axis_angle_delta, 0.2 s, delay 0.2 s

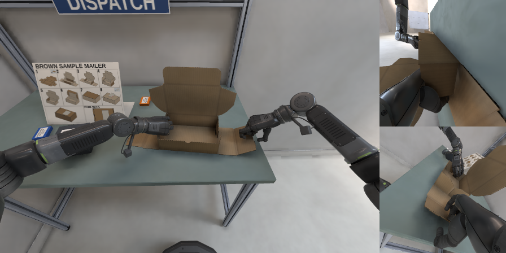R 497 -265 28, 1 11 -99, 14 98 11, 29, tips 16 16 107, 16 78 108, 6 44 74, -10 40 66, -21 39 59. L 574 98 21, 73 -14 -67, 17 99 -2, 0, tips 16 -34 123, 21 -46 124, 5 -47 123, -12 -47 121, -28 -49 109. Base. Head -1 42. Camera 91 -3 507, 72 -1 -70, -1 -100 0

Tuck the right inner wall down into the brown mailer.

right position: 0.3 1.6 -2.9; rotation: -0.98 0.00 -0.17 0.2; gripper: 2.9; thumb: 0.0 0.0 0.0; index: 0.0 0.0 0.0; middle: 0.0 0.0 0.1; ring: 0.0 0.0 0.0; little: 0.0 0.0 0.0
left position: -0.1 0.0 -1.6; rotation: -0.27 -0.91 -0.31 1.4; gripper: 0.0; thumb: 0.2 -2.3 -0.9; index: -0.2 1.3 -0.6; middle: 0.0 0.4 -0.2; ring: 0.1 0.2 -0.1; little: 0.0 0.0 0.0
base: 0.0 0.0 0.0
head: -0.1 0.0
